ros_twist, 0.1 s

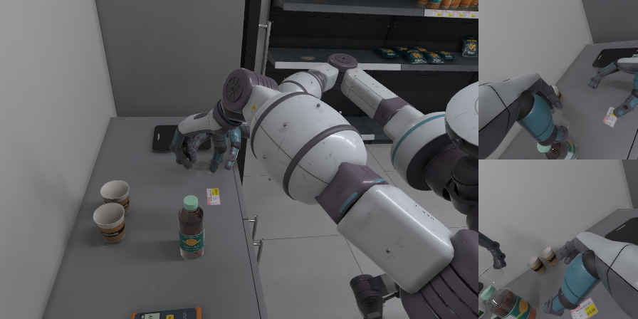R 757 -265 1026, 46 78 -42, 86 -50 1, 95, tips 21 0 153, 30 116 155, 5 116 155. L 792 -130 1121, 1 0 -100, -87 50 -1, 40, tips 22 -25 153, 30 -85 155, 5 -86 154. Camera 815 488 1618, -15 -77 -62, -99 13 7

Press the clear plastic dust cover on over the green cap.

right_twist: {linear: {x: 0.000, y: 0.000, z: 0.000}, angular: {x: 0.00, y: 0.00, z: 0.00}}
right_gripper: {position: 0.095}
right_thumb: {thumb_x: 0.000, thumb_y: 0.000, thumb_z: 0.000}
right_index: {index_x: 0.000, index_y: 0.000, index_z: 0.000}
right_middle: {middle_x: 0.000, middle_y: 0.000, middle_z: 0.000}
left_twist: {linear: {x: 0.055, y: 0.157, z: -0.019}, angular: {x: 0.00, y: 0.00, z: 0.00}}
left_gripper: {position: 0.025}
left_thumb: {thumb_x: 0.000, thumb_y: 0.000, thumb_z: 0.000}
left_index: {index_x: 0.000, index_y: 0.000, index_z: 0.000}
left_middle: {middle_x: 0.000, middle_y: 0.000, middle_z: 0.000}
